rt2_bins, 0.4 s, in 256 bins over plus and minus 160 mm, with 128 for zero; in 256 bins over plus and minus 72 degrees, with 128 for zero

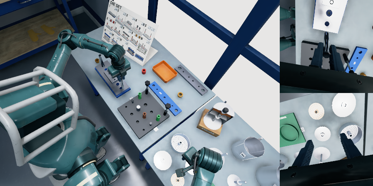R 401 -398 1056, 0 0 -100, 0 100 0, 62. L 418 159 1027, 0 -1 -100, 100 -3 0, 15. Base. Camera 191 -316 1808, 29 38 -88, 80 -60 1

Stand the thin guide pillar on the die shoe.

0 128 128 128 128 128 128 112 125 144 114 128 128 130 254 128 128 128
